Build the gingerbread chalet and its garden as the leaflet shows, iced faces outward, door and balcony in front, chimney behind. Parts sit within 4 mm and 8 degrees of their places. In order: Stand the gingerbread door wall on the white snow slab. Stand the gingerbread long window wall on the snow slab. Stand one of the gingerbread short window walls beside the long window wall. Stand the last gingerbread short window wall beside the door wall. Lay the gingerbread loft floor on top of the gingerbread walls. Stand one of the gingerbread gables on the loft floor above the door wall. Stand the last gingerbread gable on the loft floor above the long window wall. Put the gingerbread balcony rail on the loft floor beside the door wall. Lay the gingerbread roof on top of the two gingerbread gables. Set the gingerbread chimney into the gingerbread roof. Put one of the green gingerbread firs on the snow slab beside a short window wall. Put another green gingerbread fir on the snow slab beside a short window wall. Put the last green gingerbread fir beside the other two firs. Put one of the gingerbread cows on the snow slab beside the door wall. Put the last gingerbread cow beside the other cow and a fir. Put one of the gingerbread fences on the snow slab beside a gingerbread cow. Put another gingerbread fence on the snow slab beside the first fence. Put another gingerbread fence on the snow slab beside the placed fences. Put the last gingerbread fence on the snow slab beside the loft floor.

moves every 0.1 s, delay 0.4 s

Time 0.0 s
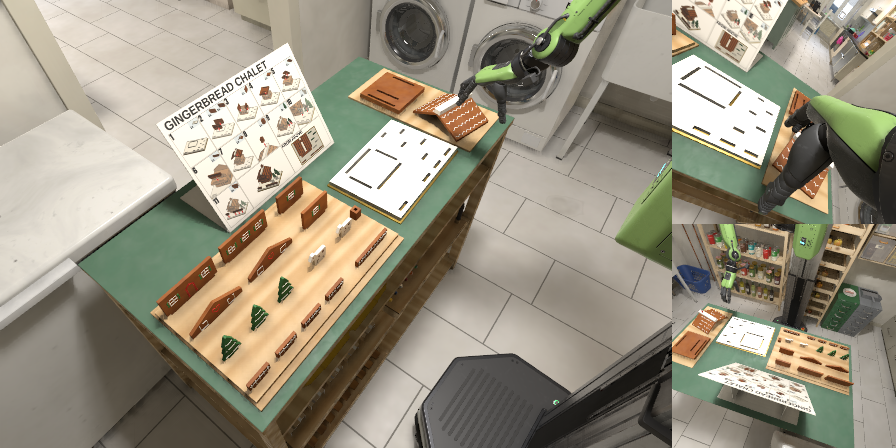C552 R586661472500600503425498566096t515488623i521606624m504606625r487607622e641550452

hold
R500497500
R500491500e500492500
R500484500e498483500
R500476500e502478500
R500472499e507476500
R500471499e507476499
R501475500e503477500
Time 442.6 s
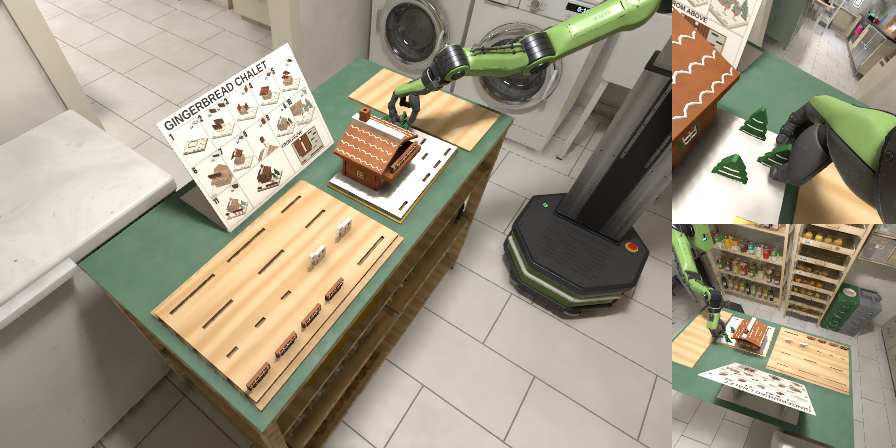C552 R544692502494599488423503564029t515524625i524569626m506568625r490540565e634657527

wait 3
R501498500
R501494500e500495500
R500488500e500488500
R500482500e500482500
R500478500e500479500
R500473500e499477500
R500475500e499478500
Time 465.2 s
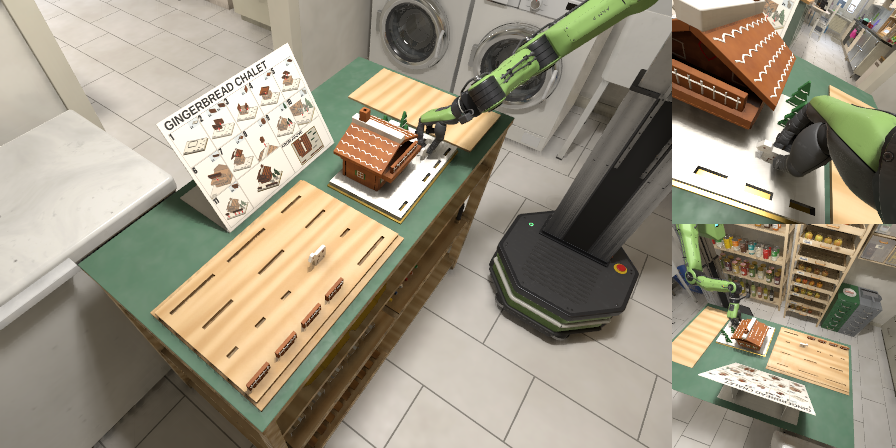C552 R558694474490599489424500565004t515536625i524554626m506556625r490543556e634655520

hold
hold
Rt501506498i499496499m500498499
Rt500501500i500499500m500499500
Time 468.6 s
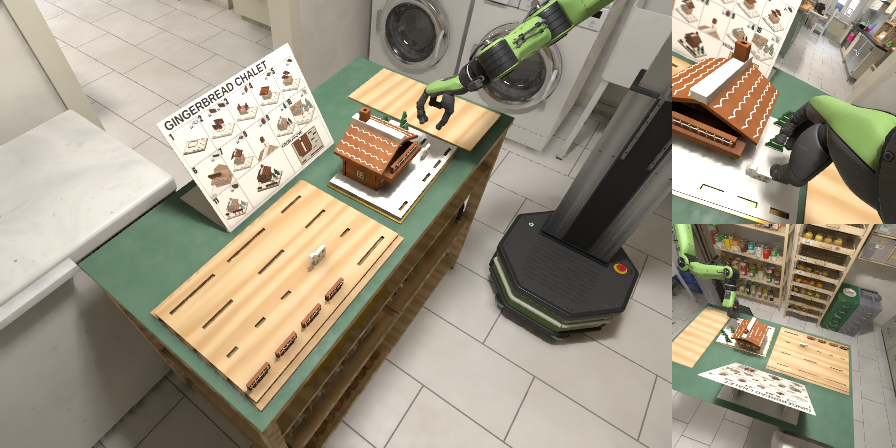C552 R558671474490599489424499566029t515525624i524568625m506569625r490540566e633632520

R500481501e501478500
R500486500e501482500
R501493500e501491500
hold
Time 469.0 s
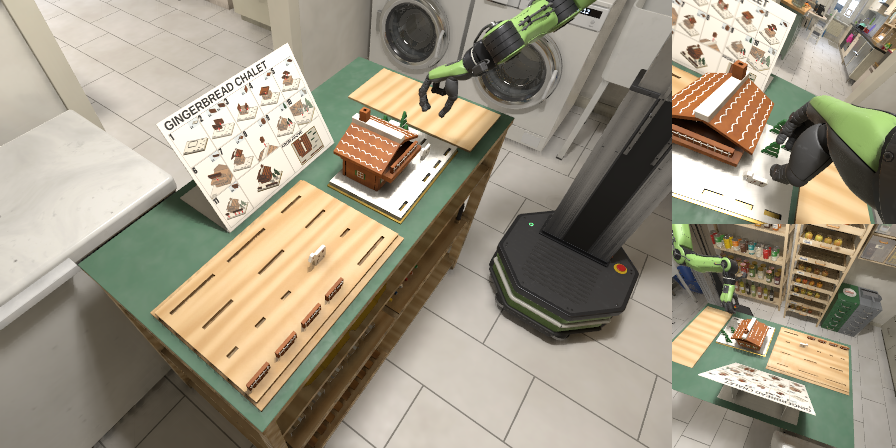C552 R558661474490599489424500565029t515525624i524568625m506569625r490540566e633622520

hold
hold
hold
hold
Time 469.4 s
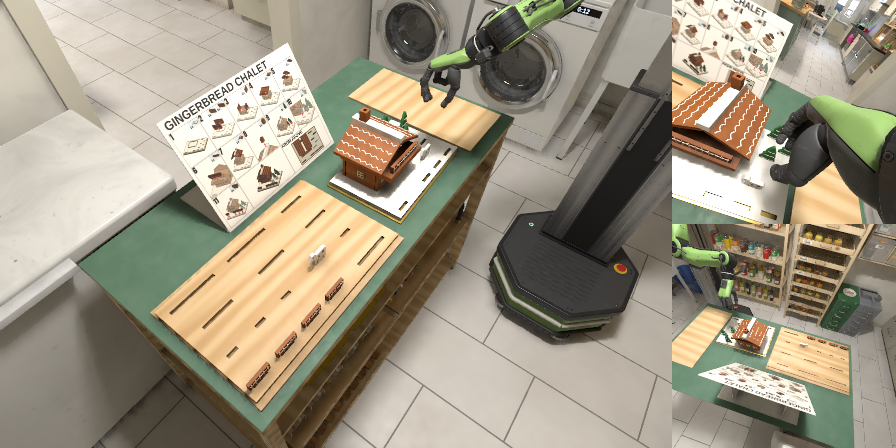C552 R558655474490599489424500565029t515525624i524568625m506569625r490540566e634615520

B503500500
R500499500 B510500500
B519500500
B529500500
B538500500
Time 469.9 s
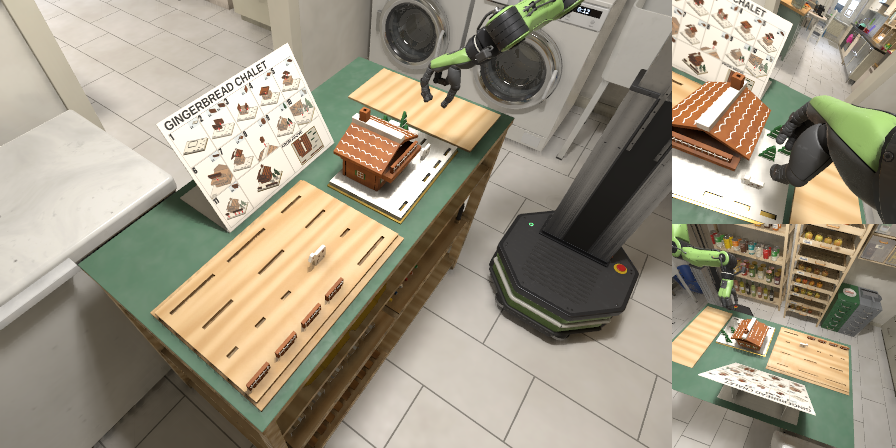C552 R558655474490599489424500565029t515525624i524568625m506569625r490540566e634615520

B546500500
B553500500
B559500500
B564500500
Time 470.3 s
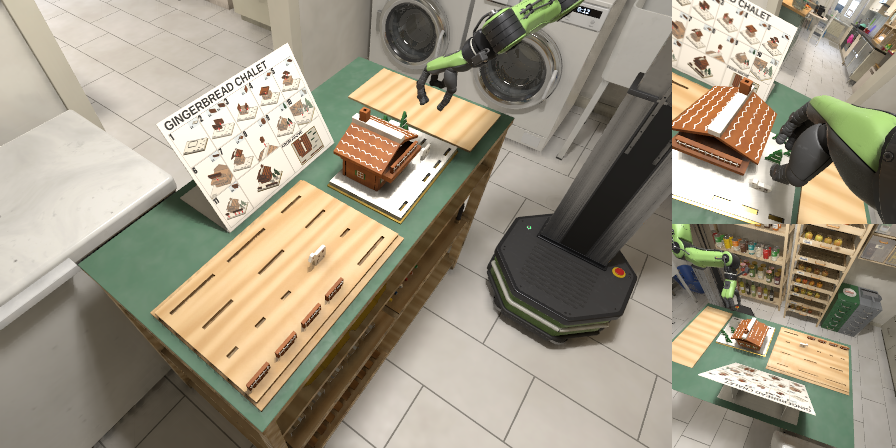C552 R554654469490599489424500565029t515525624i524568625m506569625r490540566e629615515

B567500500
B570500500
B570500500
B569500499
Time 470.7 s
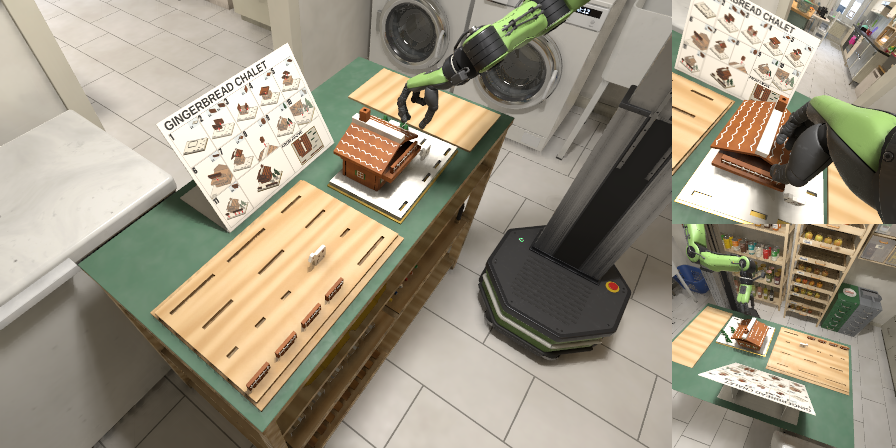C552 R540654451490599489424500565029t515525624i524568625m506569625r490540566e615615497

B567500499
B564500500
B558500500
B552500500
